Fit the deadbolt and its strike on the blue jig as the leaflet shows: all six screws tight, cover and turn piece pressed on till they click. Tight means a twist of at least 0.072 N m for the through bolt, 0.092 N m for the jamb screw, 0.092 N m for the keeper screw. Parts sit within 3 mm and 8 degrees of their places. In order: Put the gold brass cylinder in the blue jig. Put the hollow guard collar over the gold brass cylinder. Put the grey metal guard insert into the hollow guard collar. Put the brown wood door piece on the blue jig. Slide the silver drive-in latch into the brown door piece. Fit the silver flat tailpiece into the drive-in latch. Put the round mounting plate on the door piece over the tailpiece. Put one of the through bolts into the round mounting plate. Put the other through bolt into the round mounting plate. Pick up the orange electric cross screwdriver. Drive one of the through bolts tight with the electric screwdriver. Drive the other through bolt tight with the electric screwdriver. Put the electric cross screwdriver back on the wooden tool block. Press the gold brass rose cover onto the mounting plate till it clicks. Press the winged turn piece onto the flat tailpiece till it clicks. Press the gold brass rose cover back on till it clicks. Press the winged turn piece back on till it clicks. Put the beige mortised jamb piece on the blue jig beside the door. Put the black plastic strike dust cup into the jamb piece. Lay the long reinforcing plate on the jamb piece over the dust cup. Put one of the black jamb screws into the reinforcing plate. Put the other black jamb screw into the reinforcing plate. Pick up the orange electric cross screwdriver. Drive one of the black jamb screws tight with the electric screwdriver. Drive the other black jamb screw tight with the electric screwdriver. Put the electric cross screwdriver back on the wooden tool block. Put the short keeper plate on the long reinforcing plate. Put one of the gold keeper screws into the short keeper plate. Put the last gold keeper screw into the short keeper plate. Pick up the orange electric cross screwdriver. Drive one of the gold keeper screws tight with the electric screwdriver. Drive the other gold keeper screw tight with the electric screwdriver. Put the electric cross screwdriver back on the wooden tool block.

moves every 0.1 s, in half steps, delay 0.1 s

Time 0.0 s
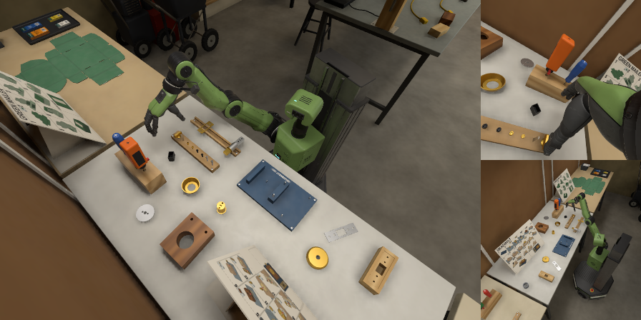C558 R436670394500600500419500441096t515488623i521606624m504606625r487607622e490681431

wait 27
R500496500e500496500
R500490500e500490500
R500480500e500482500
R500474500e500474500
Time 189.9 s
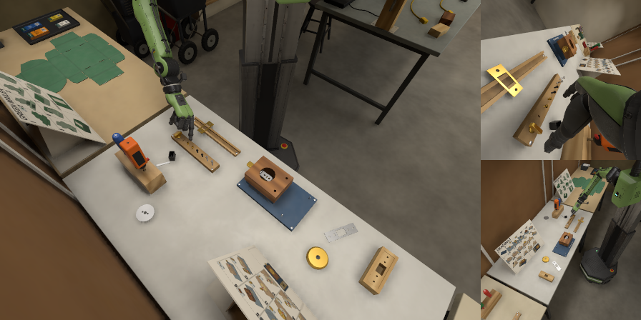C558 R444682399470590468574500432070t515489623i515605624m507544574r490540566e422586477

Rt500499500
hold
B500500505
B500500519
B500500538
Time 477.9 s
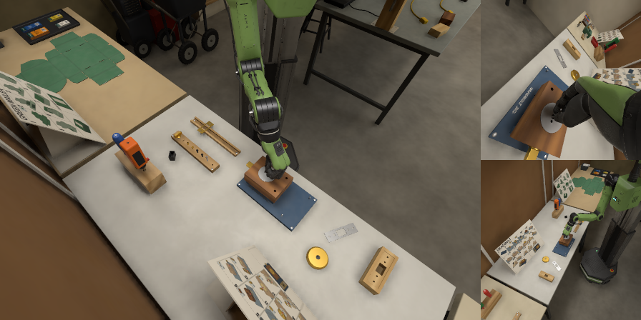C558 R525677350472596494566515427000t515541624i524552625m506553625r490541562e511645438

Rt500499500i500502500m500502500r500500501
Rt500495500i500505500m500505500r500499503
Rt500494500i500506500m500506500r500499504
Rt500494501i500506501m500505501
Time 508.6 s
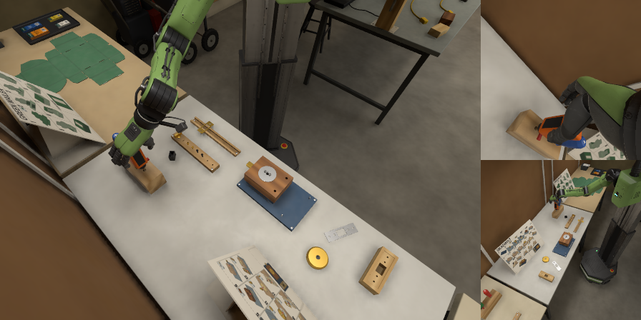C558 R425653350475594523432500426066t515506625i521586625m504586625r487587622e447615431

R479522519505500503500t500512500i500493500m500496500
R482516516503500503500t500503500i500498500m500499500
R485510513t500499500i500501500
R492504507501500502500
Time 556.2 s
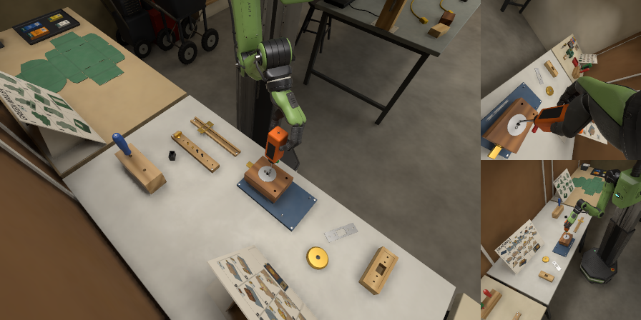C558 R529637352472592471573501432036t516520624i521570625m504570625r487570622e511635436

hold
Rt502537487m500490497r501494499
hold
hold
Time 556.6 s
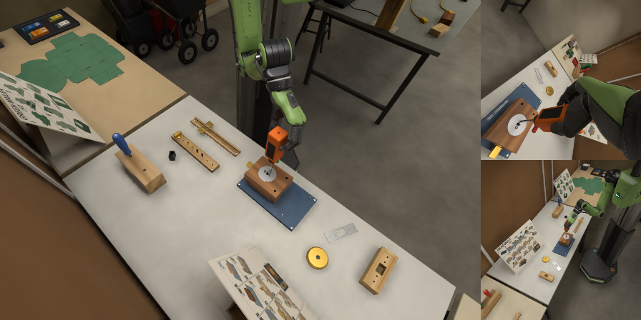C558 R529637352472592471573501432036t515520624i521570625m504570625r487570622e511635436

hold
hold
hold
hold
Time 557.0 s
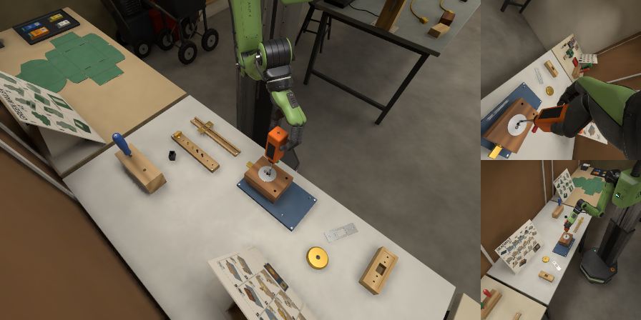C558 R529638352472592472573501432036t515520624i521570625m504570625r487570622e511635436

hold
hold
hold
hold
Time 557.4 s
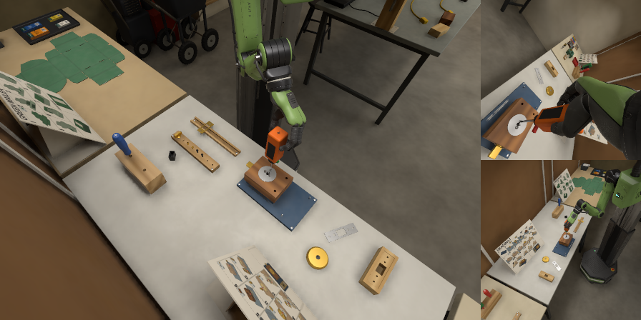C558 R529637352472592471573501432036t515520624i521570625m504570625r487570622e511635436

hold
hold
hold
hold
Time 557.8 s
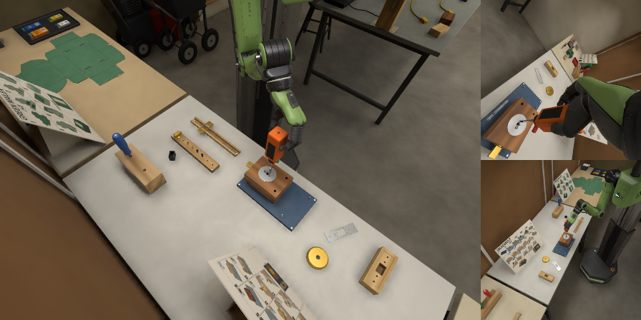C558 R529637352472592471573501432036t515520624i521570625m504570625r487570622e511635436

hold
hold
Rr501493498
hold
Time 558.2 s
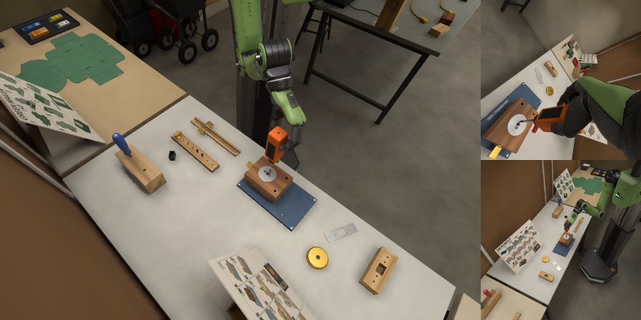C558 R529637352472592471573501432036t515520624i521570625m504570625r487570622e511635436

hold
hold
hold
hold
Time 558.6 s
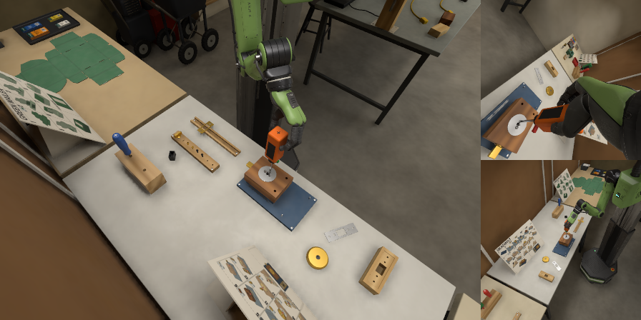C558 R529637353472592472573501432036t515520624i521570625m504570625r487570622e511635436

hold
hold
hold
hold
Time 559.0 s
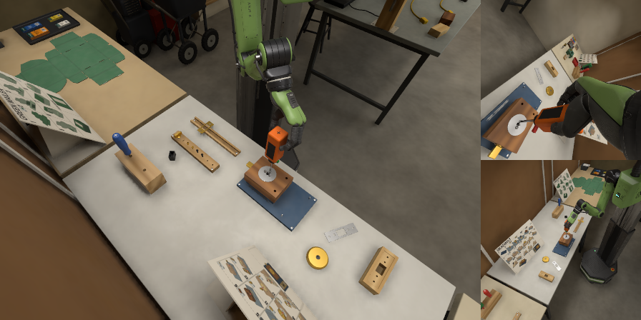C558 R529637353472592472573502432036t515520624i521570625m504570625r487570622e511635436

hold
hold
hold
hold
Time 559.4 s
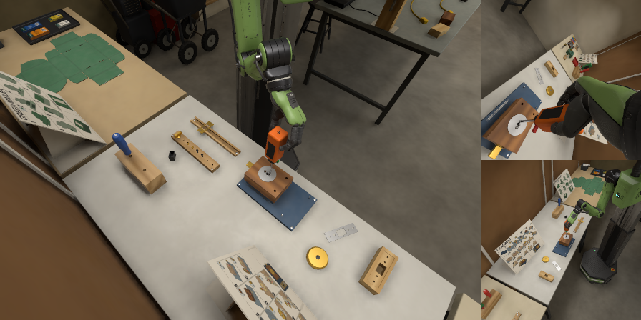C558 R529638353472592472573502432036t515519624i521570625m504570625r488569622e511635436

hold
hold
hold
hold
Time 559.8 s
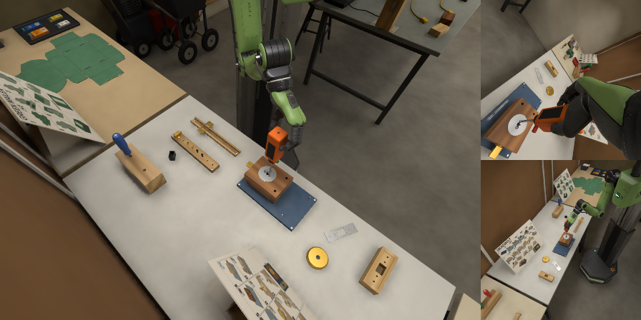C558 R529637352472592472573501432036t515519624i521570625m504570625r488570622e511635436

hold
hold
hold
hold
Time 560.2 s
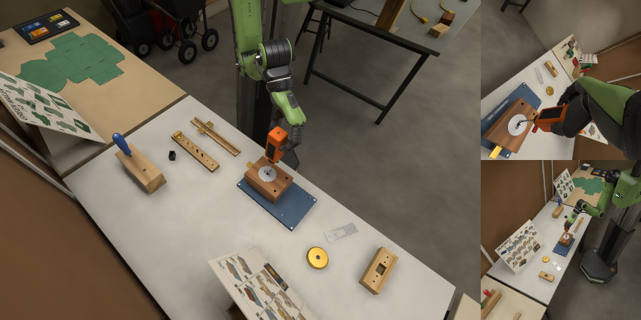C558 R529637352472592472573501432036t515519624i521570625m504570625r488570622e511635436

hold
hold
hold
hold
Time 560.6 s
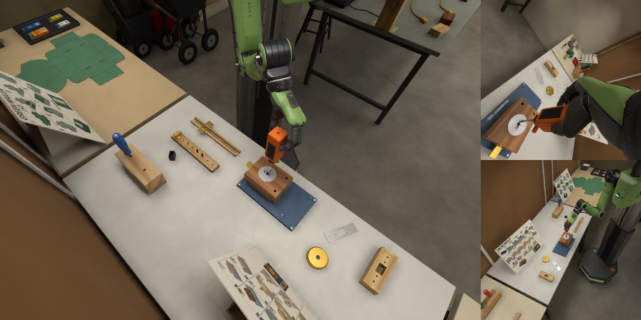C558 R529637352472592472573501432036t515519624i521570625m504570625r488570622e511635436

hold
hold
hold
Rt504537487
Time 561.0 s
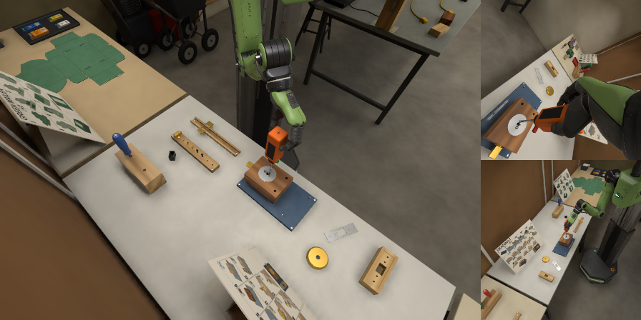C558 R529637352472592472573501432036t515519624i521570625m504570625r488570622e511635436

hold
hold
hold
hold
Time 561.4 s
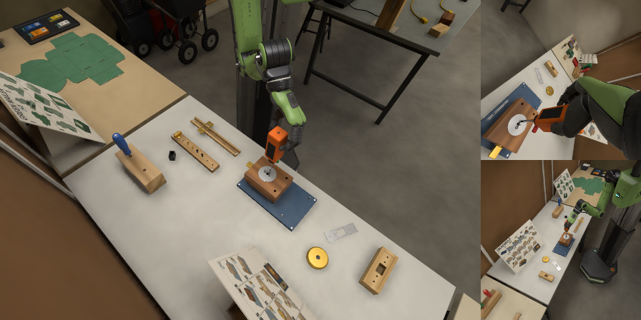C558 R529637353472592472573502432036t515519624i521570625m504570625r488569622e511635436

hold
hold
hold
hold
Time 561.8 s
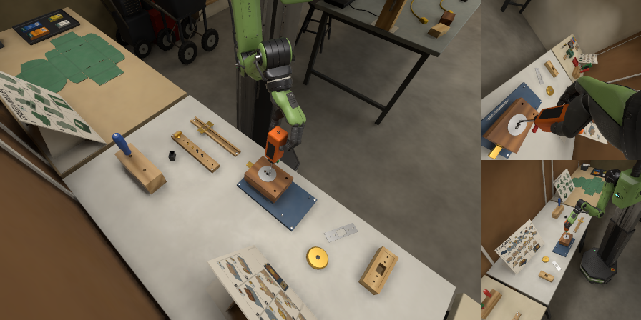C558 R529637353472592472573502432036t515519624i521570625m504570625r488569622e511635436

hold
hold
hold
hold
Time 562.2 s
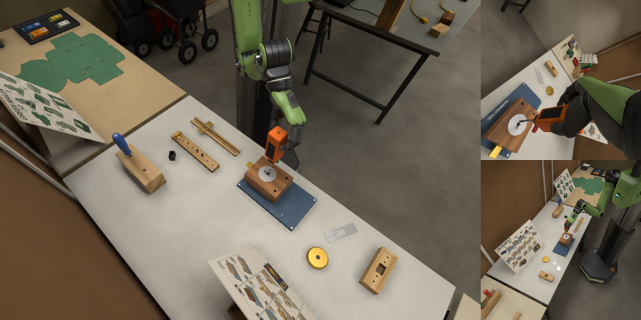C558 R529638353472592472573502432036t516519624i521570625m504570625r488569622e511635436

hold
hold
hold
hold
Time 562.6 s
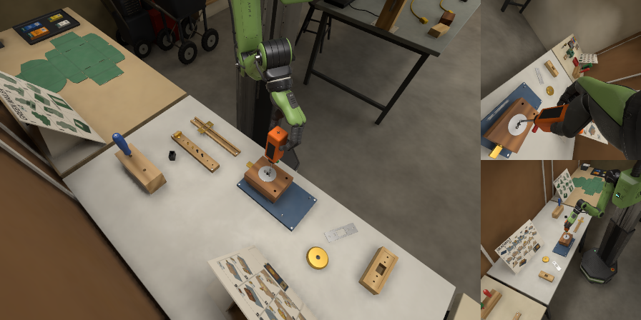C558 R529638353472592472573502432036t515519624i521570625m504570625r488569622e511635436

hold
hold
hold
hold
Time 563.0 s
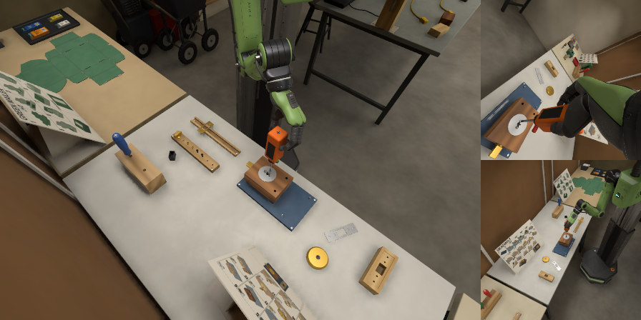C558 R529638352472592472573502432036t515519624i521570625m504570625r488569622e511635436

hold
hold
hold
hold
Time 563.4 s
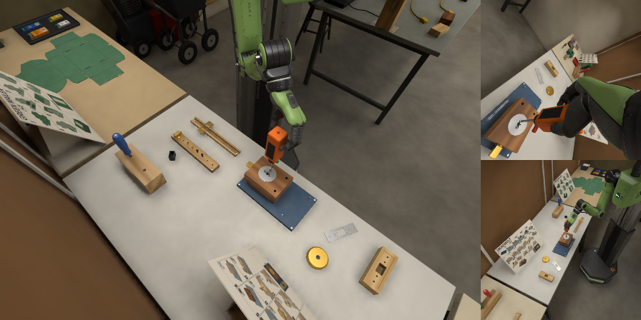C558 R529638352472592472573502432036t515519624i521570625m504570625r488569622e511635436

hold
hold
hold
hold
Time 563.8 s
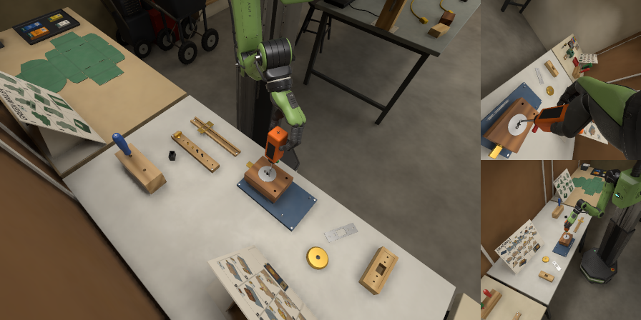C558 R529638352472592472573502432036t515519624i521570625m504570625r488569622e511635436

hold
hold
R499504498
R499502498
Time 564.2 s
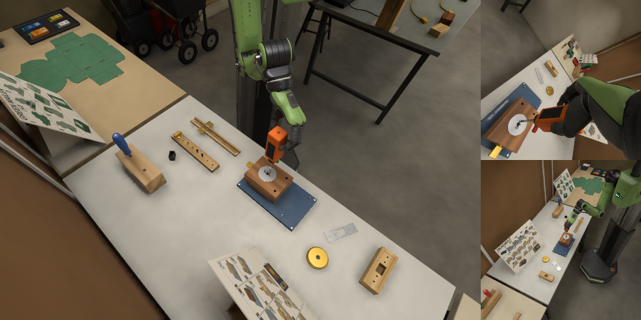C558 R529638353471592472573502432036t516519624i521570625m504570625r488569622e511635436

R499496498
hold
hold
hold
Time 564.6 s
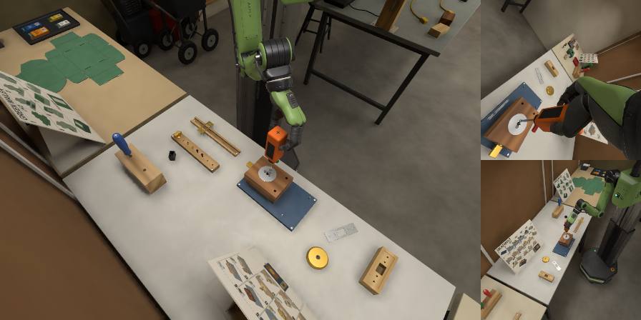C558 R529637352471592472573502432036t516519624i521570625m504570625r488569622e511635436

hold
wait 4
Rt501537488i500478493m500491498r500493498
hold
R502502499
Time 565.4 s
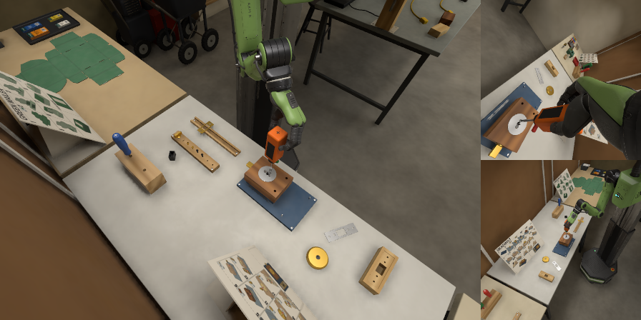C558 R529637352471592472573502432036t516519624i521570625m504570625r487569622e511635436

R502506499
R502508499
R500512500
hold
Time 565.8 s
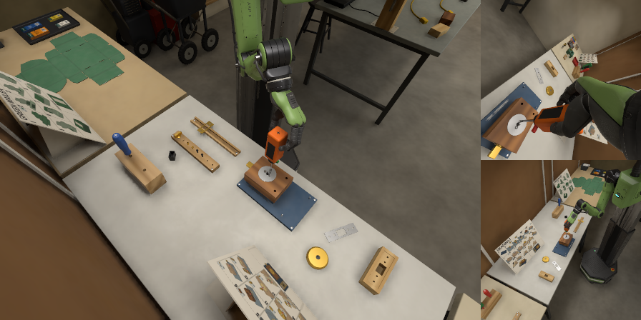C558 R529637352472592472573502432036t516519624i522570625m504570626r487569622e511635436

hold
hold
hold
hold
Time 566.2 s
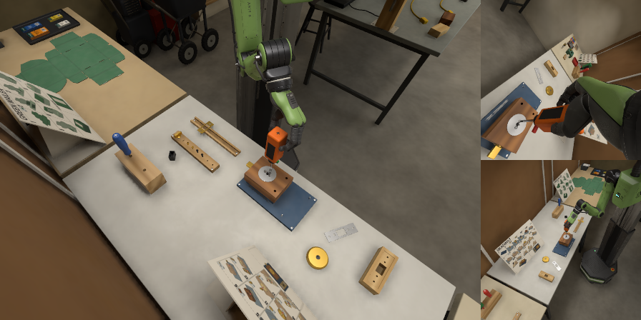C558 R529638352471591471573501432036t514519624i522570625m504570625r487569622e510635436

hold
hold
hold
Rt505538487i499480493
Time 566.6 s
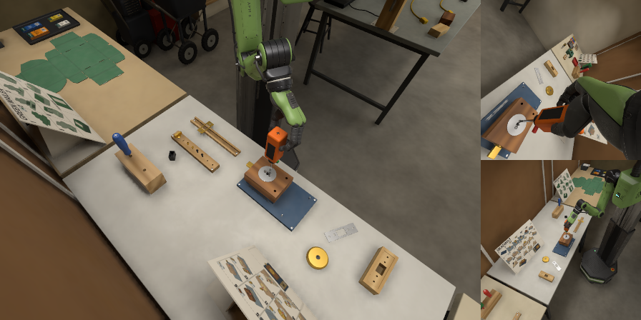C558 R529638352471591471573501432036t514519624i522569625m504570625r487569622e510635436

hold
hold
hold
hold
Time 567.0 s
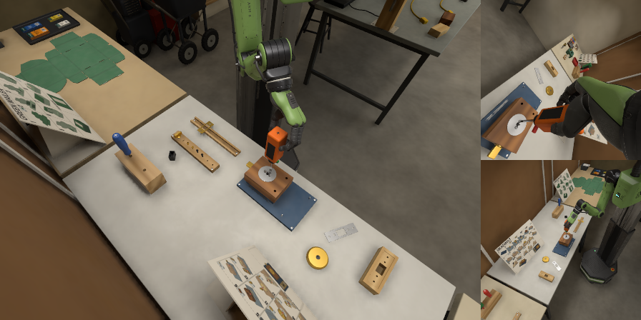C558 R529638352471591471573501432036t515519624i522569625m504570625r487569622e510635436

hold
hold
hold
hold
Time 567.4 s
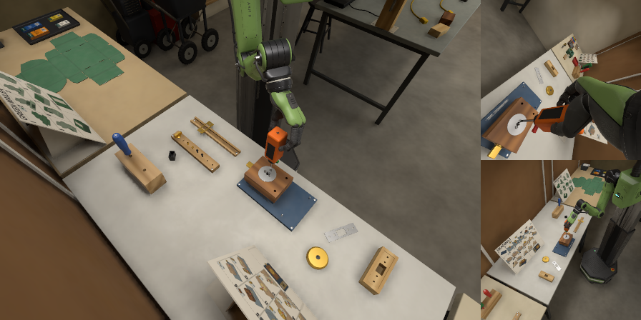C558 R529638352471591471573501432036t514519624i522569625m504570625r487569622e510635436

hold
hold
hold
R502510499
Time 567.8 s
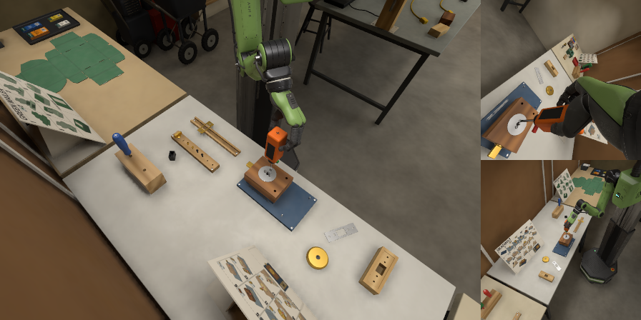C558 R529638352471591471573501432036t515519624i522569625m503570625r487569622e510635436

hold
hold
hold
hold
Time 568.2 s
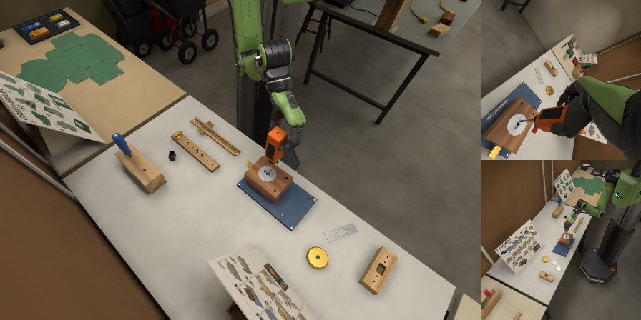C558 R529638352471591471573501432036t514519624i522569625m503570625r487569622e511635436

R500506500
R499500498
R501498497t505538487i498480494r501493497
R501494497
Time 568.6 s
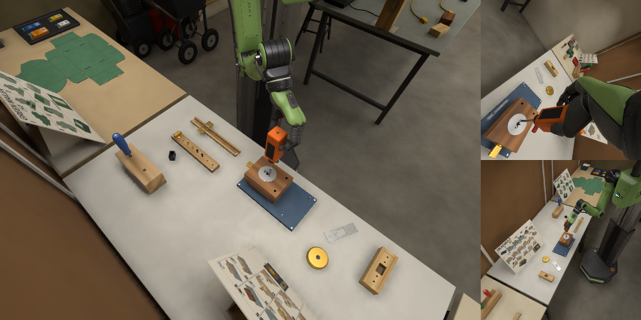C558 R529637352471592472573502432036t515519624i522570625m503570625r487569622e510635436

R502488499
R503482501
R503480501t501537488i500478493m501491497r500495498
R501482502
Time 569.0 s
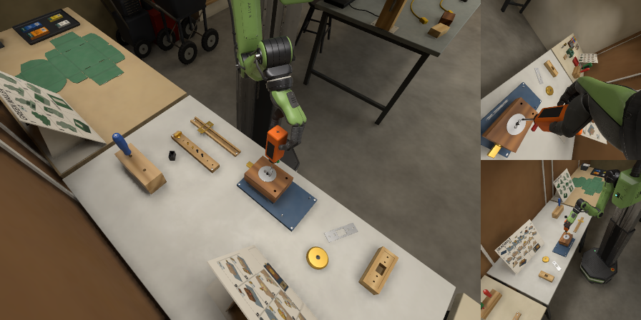C558 R529635352472592472573502432035t518519624i520571625m503569626r488567620e511635434

R500488500500500500500
R500494500
hold
Rt499537487r501496499
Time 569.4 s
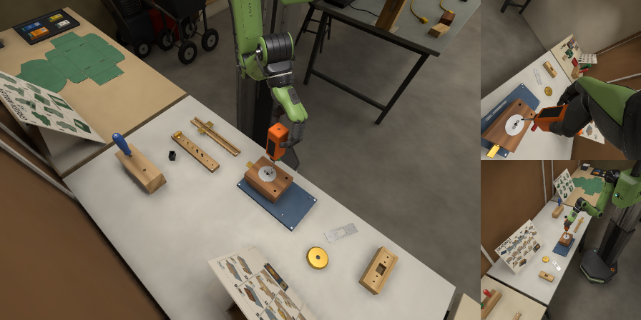C558 R529634352472592472573502432036t518519625i521571625m504569626r487568620e511634433

hold
hold
hold
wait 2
Rt499537487
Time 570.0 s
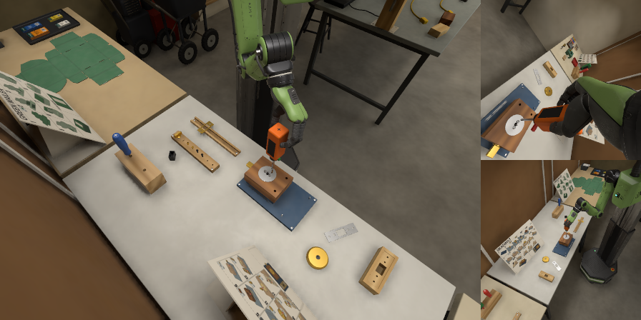C558 R529634352472592472573502432036t517519624i521571625m504570626r488568621e511634433

hold
hold
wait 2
R497498503
R492498507501502502500
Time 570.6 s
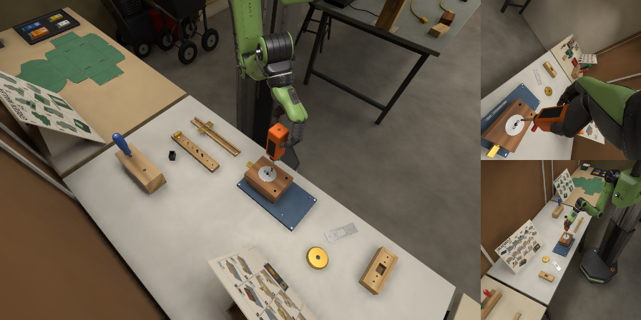C558 R529634352472592472573502432036t516519624i521570625m504570626r488569621e511634433

R488500508
R488500508501502502500
R488500510501502502500t499537487
R488502510501502502500
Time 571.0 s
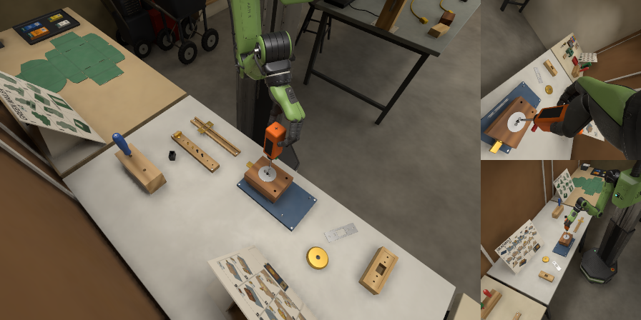C558 R527634353470592473572503431036t516519624i521570625m504570626r488569621e509635434

R492506507501502502500
R495508504
R497506503
hold
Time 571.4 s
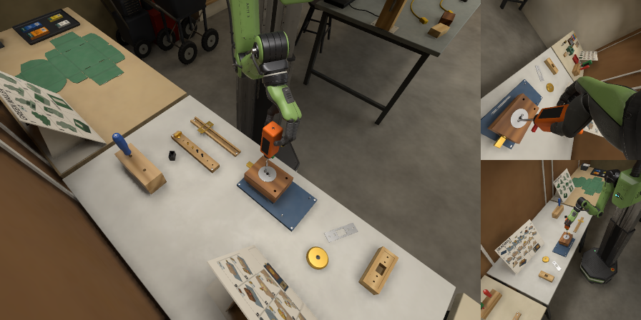C558 R525635355469592474571504430036t515519624i521570625m504570626r488569621e508635435

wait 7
Rt500536488m501490496
R502498499
R502500499
R500502500
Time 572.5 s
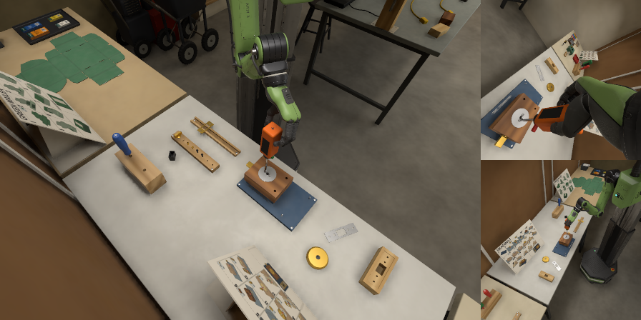C558 R525636355470592474571504430036t515519624i521570625m504570625r488569621e508635436

R498502501
R498502501
R500504500
hold
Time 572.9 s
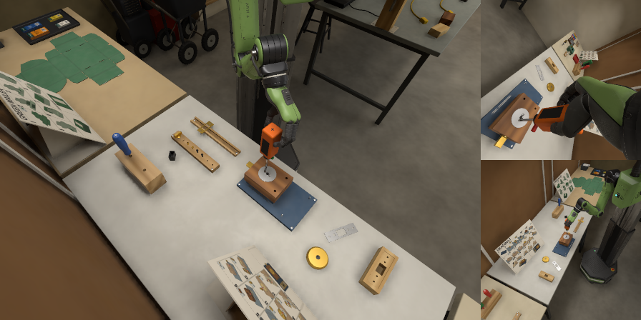C558 R525636355469591474571504430036t515519624i521570625m504570625r488569621e508636436

R500504500
R500506500
hold
R500506500
